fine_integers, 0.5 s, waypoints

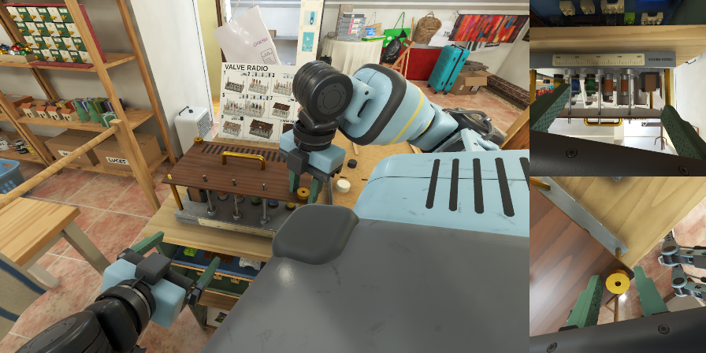R 285 -388 1006, 1 1 -100, -98 20 -1, 39. L 411 -170 954, 33 -83 -45, 94 26 20, 110. Base. Head -55 40. Camera 160 -70 1326, 44 -63 -64, -82 -57 0
28508,-38776,100612,-19832,24227,-34,3880,41135,-16959,95446,13692,15850,-5959,11000,0,0,0,-9595,6971

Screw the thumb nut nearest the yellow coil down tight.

28489,-38749,100617,-19835,24227,-75,3580,41131,-16955,95449,13691,15850,-5960,11000,7,0,-1,-9584,6970
